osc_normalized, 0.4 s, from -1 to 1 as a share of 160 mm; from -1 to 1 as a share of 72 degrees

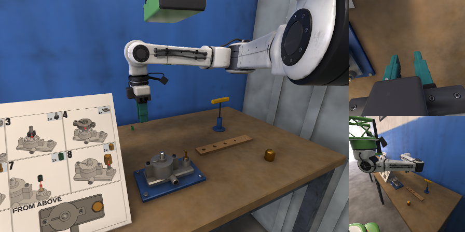R 774 199 128, -1 0 -100, 100 10 -1, 28. Base. Camera 180 268 364, 88 -29 -37, -31 -95 -2

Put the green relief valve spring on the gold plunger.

[0.406, 0.079, -0.029, 0.000, 0.000, 0.000, 0.41, -0.002, -0.001, 0.000]
